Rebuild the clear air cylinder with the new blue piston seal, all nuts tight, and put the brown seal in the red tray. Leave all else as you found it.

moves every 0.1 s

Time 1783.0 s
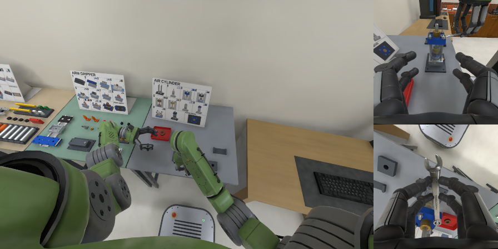C554 R498672312500600501405500470008t519488647i518512645m482512646r482489646e540632251 L453670348595526485485500401073t518544647i518456647m482457647r482544646e427618297

R491500495500508501500
R491500496500508501500
R492500496500507500500
R492500496500507500500i499454462m499453463r499545466
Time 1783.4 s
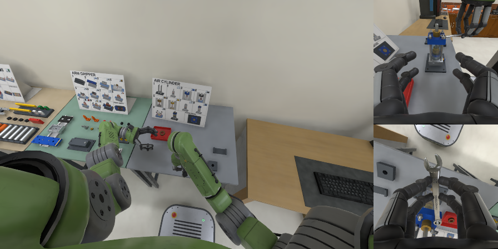C554 R495672311500600501402500479008t519488647i518511645m482511646r482489646e539633251 L453670348595526485485500401073t518544647i518456647m482457647r482544646e427618297

R493501497499505501500
hold
R497499498t499532477i500463471m500461467
Rt499531478i500466474m500462469
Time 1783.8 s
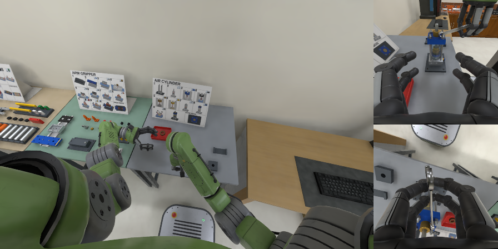C554 R494672310500600500401500484000t519494645i518502640m482504643r482495643e540633252 L453670348595526485485500401073t518544647i518456647m482457647r482544646e428618297

R502499499
Rt500501502i500505506m500502504r500495503
hold
Rt500502501i500504505m500501503
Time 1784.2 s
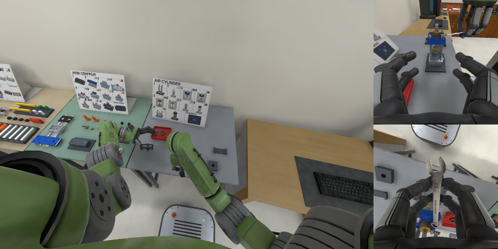C554 R494672310499600500401499484000t519492647i518505645m482505646r482492646e539633252 L453670348595526485485500401073t518544647i518456647m482457647r482544646e427618297

Rt500504499i500499502m500499501
R498499498500502500500t500515492i500482490m500481489r500520490
R497499498500504500500t500527482i500465474m500464473r500537475
R496499498500506500500t500535474i500457461m500457461r500545463
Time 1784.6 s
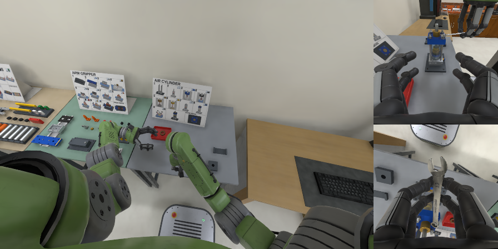C554 R493672310499600500401499486000t519495646i518505645m482503645r482493645e539633252 L453670348595526485485500401073t518544647i518456647m482457647r482544646e428618297

R496500498500507500500t500533475i500458463r500543464
R495500498500507500500t500533475m500458463
R495499499501507500500r500542465
R495499499501506500500
